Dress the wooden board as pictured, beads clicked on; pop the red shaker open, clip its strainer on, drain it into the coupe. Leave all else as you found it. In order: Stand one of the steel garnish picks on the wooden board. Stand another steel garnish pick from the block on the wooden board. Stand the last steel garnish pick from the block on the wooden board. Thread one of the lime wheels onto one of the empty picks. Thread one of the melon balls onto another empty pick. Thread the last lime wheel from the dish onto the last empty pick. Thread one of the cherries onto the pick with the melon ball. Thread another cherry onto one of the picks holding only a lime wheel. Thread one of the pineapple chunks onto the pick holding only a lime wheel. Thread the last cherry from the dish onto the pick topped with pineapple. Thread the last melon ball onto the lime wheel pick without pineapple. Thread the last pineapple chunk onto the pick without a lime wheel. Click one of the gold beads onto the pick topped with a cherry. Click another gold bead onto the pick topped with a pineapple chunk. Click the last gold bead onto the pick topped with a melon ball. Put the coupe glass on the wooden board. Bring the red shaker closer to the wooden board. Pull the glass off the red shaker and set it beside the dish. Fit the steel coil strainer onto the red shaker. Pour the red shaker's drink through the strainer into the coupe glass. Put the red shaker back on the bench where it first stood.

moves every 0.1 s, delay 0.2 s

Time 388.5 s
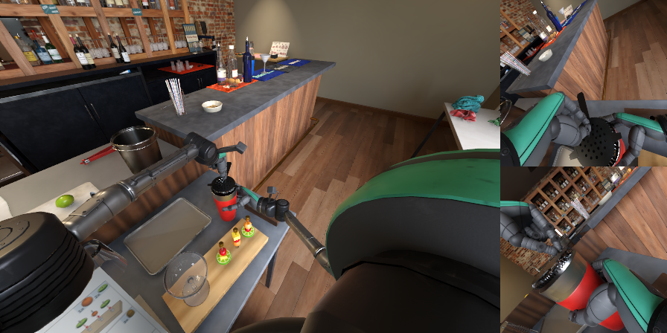C539 R473635364403512478478500597075t515506625i521597625m504594626r488593622l472593608e555606276 L474611372508600500499500400000t516459623i517447625m506455563r490457556l478458550e438551269 E464539

L499503498506500500500e485509494
L499502498509500499500
L499501499510500499500
L499502498509500499500
L500503498506500499500e491510495
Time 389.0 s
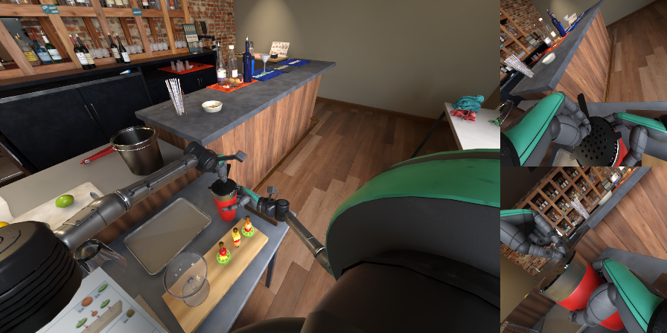C539 R473634364403512478478500597075t515506625i521597625m504594626r488593622l472593608e555606276 L474614371509599511499511401000t516459623i517447625m506455563r490457556l478458550e431554267 E464539

L500504499503500499500
L500506500e501510497
L499507501e503510497
L499507500
L499507500
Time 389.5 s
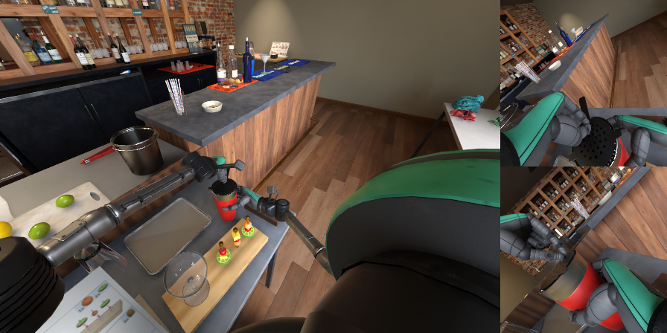C539 R473634364403512478478500597075t515506625i521598625m504594626r488593622l472593608e555606277 L474614371511598519499519402000t516458623i517447625m506455563r490457556l478458550e428557265 E464539

hold
Lt501490497i502513495
hold
hold
L499508500
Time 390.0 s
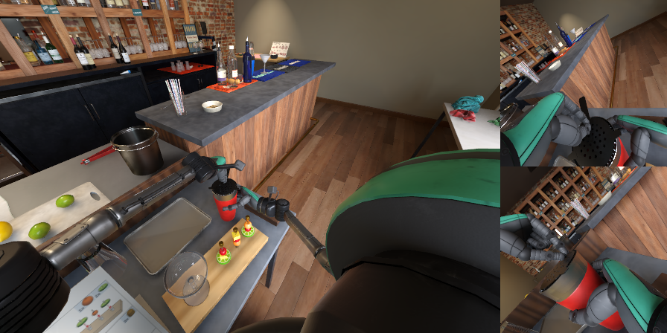C539 R473634364403512478478500597075t515506625i520598625m504594626r488594622l472593608e555606277 L474614372511598519499519402000t516458623i516446625m506455563r490457556l478458550e428558265 E464539

hold
hold
L499505501t501494498i502510496
L499501501t501496499i501508497
L499500500t501497499i501506497
